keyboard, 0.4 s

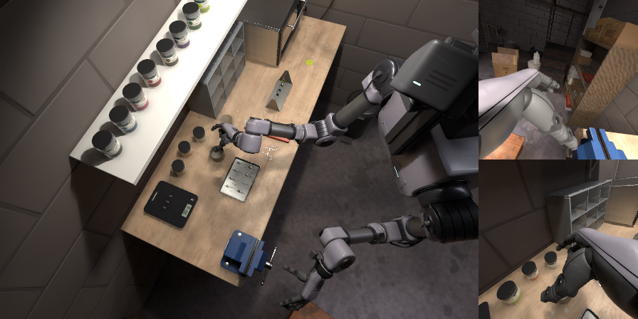R -171 1071 561, -68 73 -7, -9 0 100, 59, tips 15 -4 124, 25 97 125, 5 44 74, -11 40 66, -27 37 60. L 91 1063 -18, -76 65 6, 11 3 99, 96, tips 15 12 123, 26 -105 124, 5 -106 125, -16 -106 122, -40 -102 103. Base. Camera 2167, -6 92 40, 100 6 0

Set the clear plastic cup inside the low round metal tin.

R> f33 L> f33
